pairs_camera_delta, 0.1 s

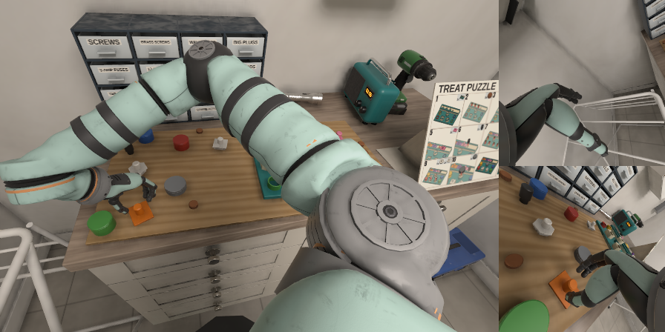R -254 83 506, -8 70 71, 67 -49 55, 38, tips 13 14 104, 20 64 105, 6 65 105. L -476 37 83, -8 70 71, 78 49 -39, 81, tips 13 10 103, 18 -89 104, 3 -90 105. Base. Head -52 42. Camera 491, 8 -70 -71

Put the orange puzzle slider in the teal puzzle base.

R: position x=+0 y=+3 z=+3 grip=-2 thumb thumb_x=+0 thumb_y=+2 thumb_z=+0 index index_x=+0 index_y=-3 index_z=+0 middle middle_x=+0 middle_y=-3 middle_z=+0 | L: position x=+0 y=+0 z=+0 | base forward=+0 left=+0 turn_left=+0.0 | head pan=+0.1 tilt=+0.0
